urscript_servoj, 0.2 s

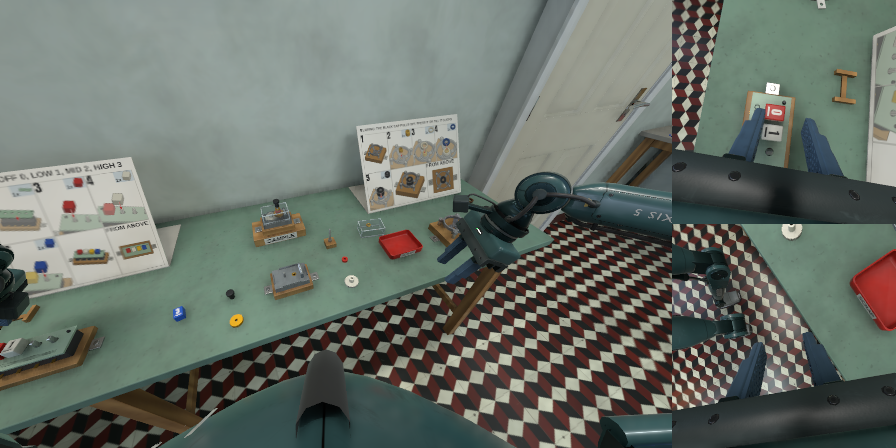R joints 104 72 -112 115 -72 64 -49, 401 -253 128, 2 40 -92, 100 -7 -1, 42. L joints 34 96 -51 106 -120 88 121, 309 608 100, -12 53 -84, 97 23 0, 42. Torso joints 354. Base. Camera 114 -4 510, 75 -3 -66, -4 -100 0
servoj([1.8203, 1.2532, -1.9627, 1.9991, -1.2480, 1.1203, -0.8628]) # right
rq_move(159) # right
servoj([0.5853, 1.6694, -0.8962, 1.8542, -2.0925, 1.5284, 2.1155]) # left
rq_move(159) # left
set_torso([0.354])
set_base([0.000, 0.000, 0.0000])

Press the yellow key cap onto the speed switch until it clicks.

servoj([1.8198, 1.2520, -1.9628, 1.9985, -1.2480, 1.1201, -0.8624]) # right
servoj([0.6044, 1.6979, -0.8697, 1.7488, -2.0435, 1.4323, 1.8674]) # left
rq_move(152) # left
set_base([0.000, 0.000, -0.0001])
